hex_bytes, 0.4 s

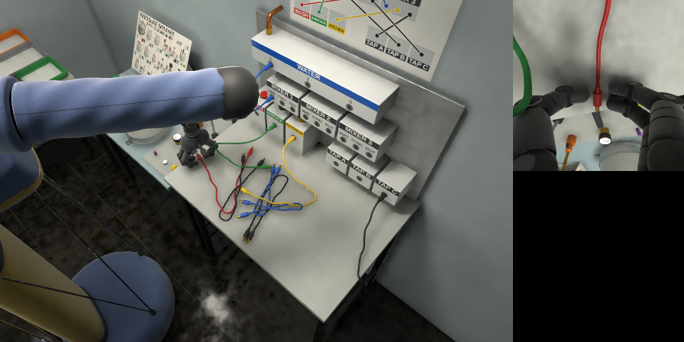R -297 1152 931, -4 100 8, -89 1 -46, 26, tips 0 -25 159, 15 24 160, -15 24 160. Base. Camera 1961, -5 80 60, 100 6 0

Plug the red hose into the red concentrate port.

8067FF873800800800D3B800800800800800800800800800800800800
